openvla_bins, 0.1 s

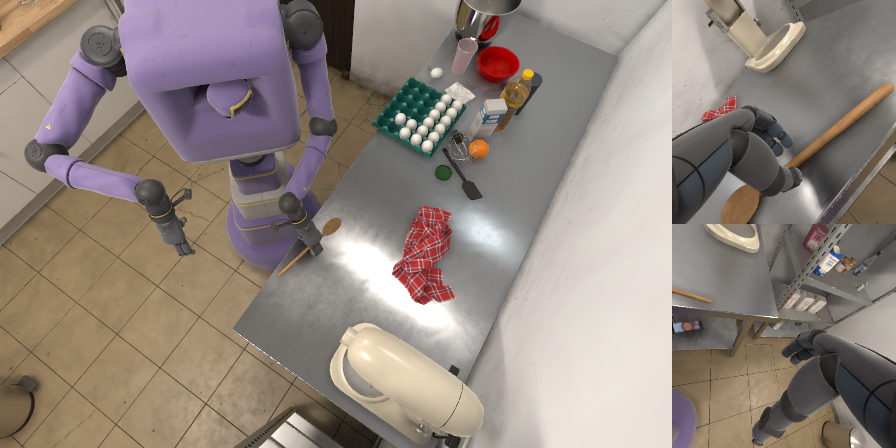R -452 36 1123, -6 14 99, 21 97 -13, 83, tips 17 -11 104, 26 92 107, 7 92 107. L -90 75 1302, -1 35 94, -71 -66 24, 27, tips 17 -19 105, 26 -61 107, 7 -61 107. Camera 2161, 1 -38 -92

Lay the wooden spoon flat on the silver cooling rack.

128 128 128 128 128 128 255 128 128 128 128 128 128 128 128 128 128 128 128 128 128 128 84 128 128 128 128 128 128 128 128 128
